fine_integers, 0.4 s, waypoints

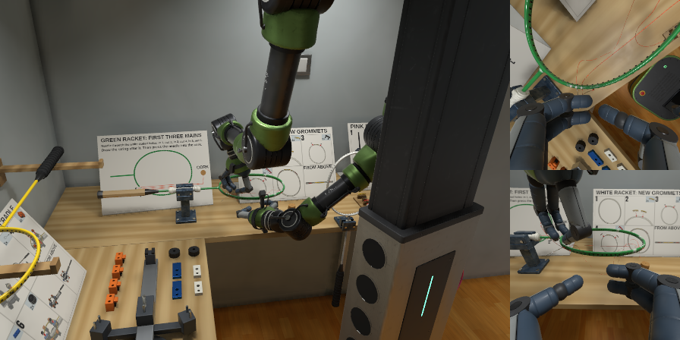R 414 97 911, 92 -30 -24, -28 -95 10, 29, tips 0 -23 130, 12 22 131, -12 22 131. L 503 132 932, 20 2 -98, -88 -44 -19, 8, tips 0 13 129, 12 -12 131, -12 -12 131. Base. Camera -555 660 1561, 79 -45 -42, -49 -87 3
41420,9735,91116,22783,-2418,17586,2883,0,-2349,12960,1151,2239,13060,-1152,2248,13084,50278,13165,93152,-25508,15929,-2374,779,0,1295,12938,1151,-1189,13094,-1152,-1199,13081,0,0,0

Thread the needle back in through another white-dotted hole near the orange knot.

41437,9725,91109,22787,-2420,17584,2893,0,-2361,12904,1152,2202,13028,-1152,2227,13011,49373,17187,91814,-25366,15846,-2690,785,0,1217,12935,1151,-1113,13081,-1152,-1134,13082,-6,-1,1
